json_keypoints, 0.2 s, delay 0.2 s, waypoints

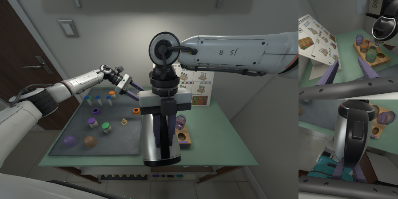R 293 1 242, -34 -11 -93, 34 -94 -1, 28. L 588 140 142, 2 -83 -56, -100 -2 0, 74. Base. Head 12 44. Camera 151 17 557, 70 15 -70, 21 -98 0
{"right": {"points": [333.4, 14.5, 353.7, 284.3, 23.4, 241.9, 300.7, -22.0, 241.6]}, "left": {"points": [586.1, 239.7, 209.4, 541.2, 139.1, 142.5, 635.0, 141.1, 142.4]}, "base": [0.0, 0.0, 0.000], "head": [0.208, 0.768]}

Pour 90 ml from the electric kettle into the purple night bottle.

{"right": {"points": [334.6, 15.5, 357.5, 289.5, 10.4, 245.9, 296.3, -8.4, 245.9]}, "left": {"points": [585.6, 239.7, 209.8, 540.8, 139.1, 142.8, 634.6, 141.1, 142.8]}, "base": [0.0, 0.0, -0.001], "head": [0.206, 0.767]}
